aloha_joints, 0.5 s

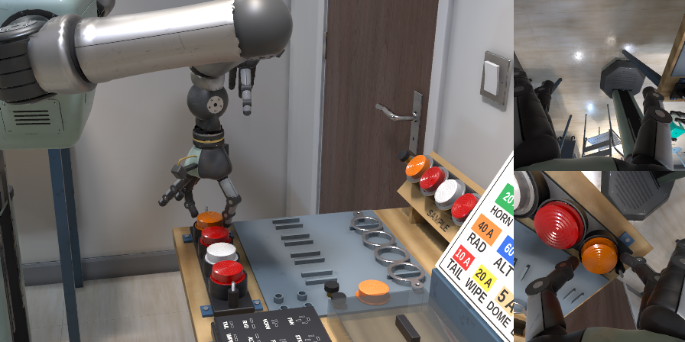R joints 102 15 -111 128 -69 -1 59, 347 -42 64, 0 0 -100, -78 63 0, 60, tips 0 -40 145, 23 101 130, 0 38 147, -23 97 134. L joints 137 55 -133 121 -75 20 -121, 447 319 194, 0 0 -100, 0 -100 0, 126, tips 0 76 145, 23 -100 131, 0 -74 147, -23 -100 131. Torso joints 756. Base. Camera 305 -1280 646, 10 92 -37, 99 -11 1
[2.384, 0.965, -2.316, 2.116, -1.316, 0.346, -2.114, 1.00, 0.000, 0.076, 0.145, 0.023, -0.100, 0.131, 0.000, -0.074, 0.147, -0.023, -0.100, 0.131, 1.786, 0.263, -1.933, 2.229, -1.206, -0.019, 1.033, 0.48, 0.000, -0.040, 0.145, 0.023, 0.101, 0.130, 0.000, 0.038, 0.147, -0.023, 0.097, 0.134, 0.756, 0.000, 0.000, 0.000]

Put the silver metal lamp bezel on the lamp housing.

[2.384, 0.966, -2.316, 2.116, -1.316, 0.346, -2.114, 1.00, 0.000, 0.076, 0.145, 0.023, -0.103, 0.128, 0.000, -0.074, 0.147, -0.023, -0.103, 0.128, 1.839, 0.312, -1.897, 2.183, -1.231, 0.070, 0.950, 0.49, 0.000, -0.040, 0.145, 0.023, 0.102, 0.130, 0.000, 0.039, 0.147, -0.023, 0.102, 0.129, 0.756, 0.000, 0.000, 0.000]
